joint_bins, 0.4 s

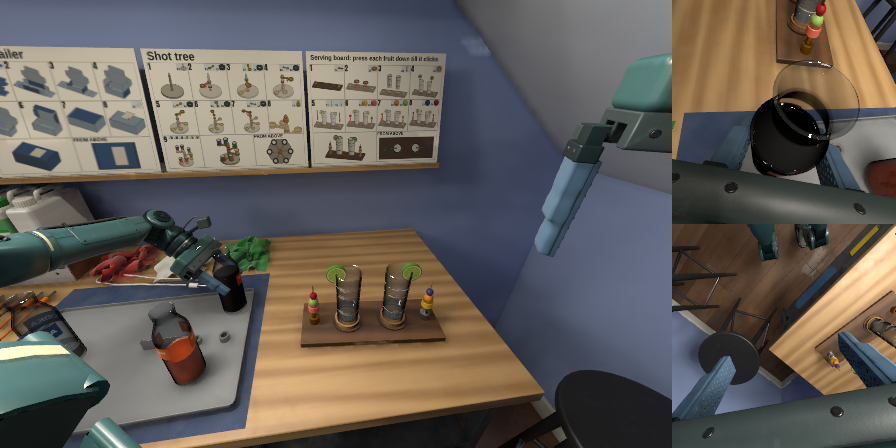R joints 120 29 -72 100 -55 115 -97, 338 -101 406, 0 0 -100, 0 100 0, 110. L joints 88 84 -106 70 146 -76 80, 423 478 95, 22 -71 -67, -95 -31 1, 58. Torso joints 435. Base. Head 26 29. Camera 112 40 510, 79 38 -48, 43 -90 0

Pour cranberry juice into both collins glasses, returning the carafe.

128 128 128 128 128 128 128 255 135 132 135 132 120 120 139 106 128 128 128 128 128 128
